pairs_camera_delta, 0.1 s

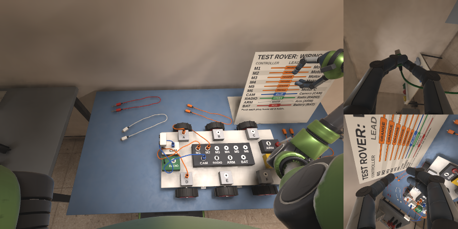R 489 -145 637, -24 11 96, 42 91 0, 24, tips 0 -22 145, 12 20 147, -12 20 146. L -991 205 19, -99 16 -6, 1 40 92, 0, tips 0 10 144, 12 5 141, -12 -15 147. Base. Head -1 60. Camera 1647, 0 -50 -87

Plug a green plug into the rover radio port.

R: position x=+0 y=+0 z=+0 rotation rx=-0.1 ry=+0.0 rz=+0.0 grip=-1 thumb thumb_x=+0 thumb_y=+0 thumb_z=+0 index index_x=+0 index_y=+0 index_z=+0 middle middle_x=+0 middle_y=+0 middle_z=+0 | L: position x=-5 y=+2 z=-2 rotation rx=-1.3 ry=+1.9 rz=-1.3 thumb thumb_x=+0 thumb_y=-9 thumb_z=-3 index index_x=+0 index_y=-1 index_z=+1 middle middle_x=+0 middle_y=+20 middle_z=-8 | base forward=+0 left=+0 turn_left=+0.0
